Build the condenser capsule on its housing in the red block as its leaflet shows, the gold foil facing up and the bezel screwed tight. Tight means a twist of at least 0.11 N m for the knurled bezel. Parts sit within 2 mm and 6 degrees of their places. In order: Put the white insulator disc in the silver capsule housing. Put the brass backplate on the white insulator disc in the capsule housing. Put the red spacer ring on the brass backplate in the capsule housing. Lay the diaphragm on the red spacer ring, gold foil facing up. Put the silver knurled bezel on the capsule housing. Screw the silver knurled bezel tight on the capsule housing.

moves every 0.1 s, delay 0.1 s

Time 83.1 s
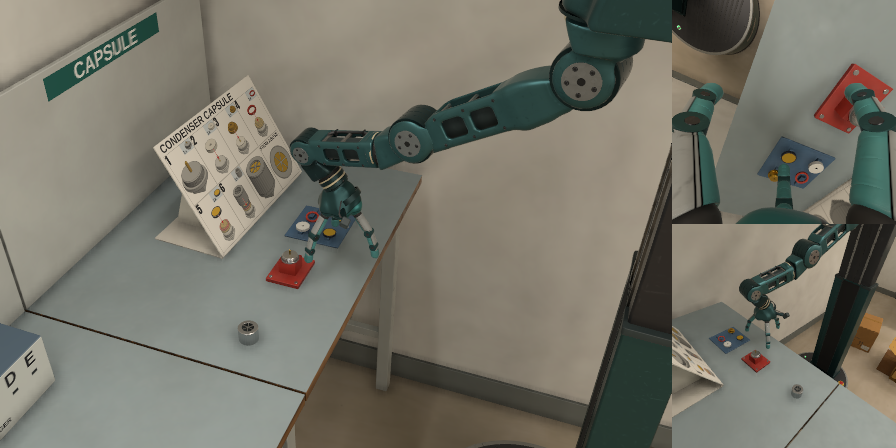C535 R499744576500600500408500540148t500416653i573542653m427542653e536661552

hold
R500500501500497500500t500506500i495497500m505497500
R500499503500493500500t500512500i490494500m510494500
R501498505500488500500i490494500m510494500
R501498506500484500500t500509500i491495500m509495500
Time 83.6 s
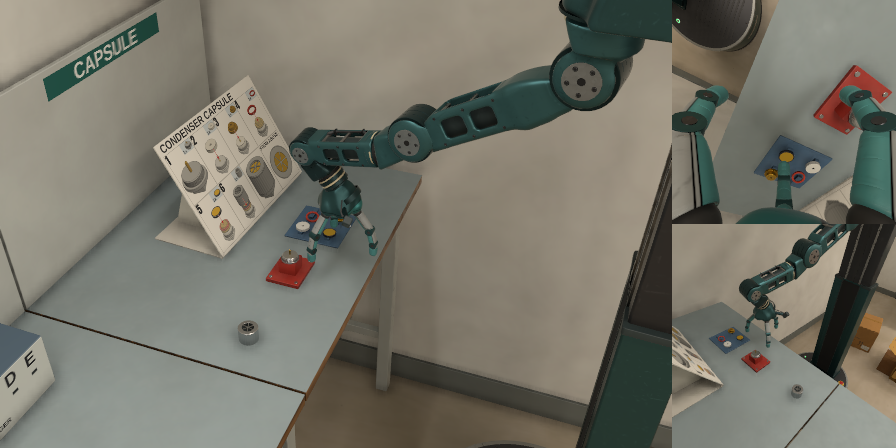C535 R499744577500600500406500533135t500424653i566538653m434538653e535661552

R502499507500482500500t500506500i491495500m509495500
R502499508500481500500t500505500i491495500m509495500
R501499508500481500500t500505500i491495500m509495500
R500500508501481500500t500507500i491495500m509495500
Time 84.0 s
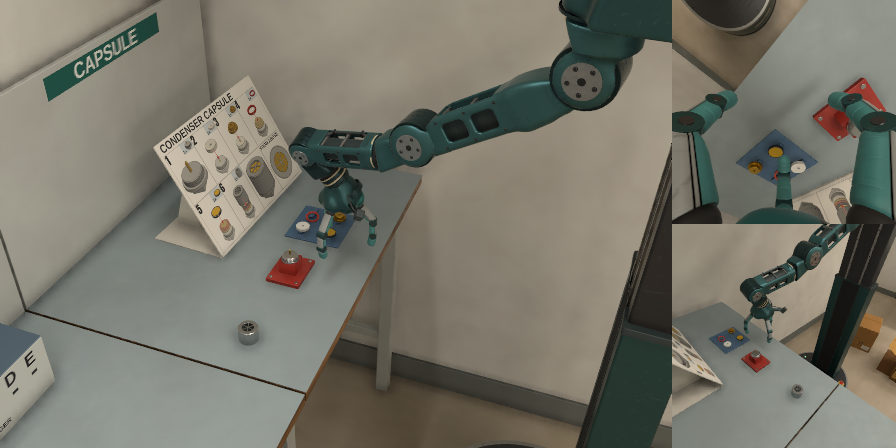C535 R500743580500600499400500507113t500433653i555532653m445532653e536663551

R501500509501481500500t500508500i490495500m510495500
R502499509500482500500t500508500i490494500m510494500
R501499509500482500500t500508500i490494500m510494500
R501500508501481500500t500508500i490494500m510494500
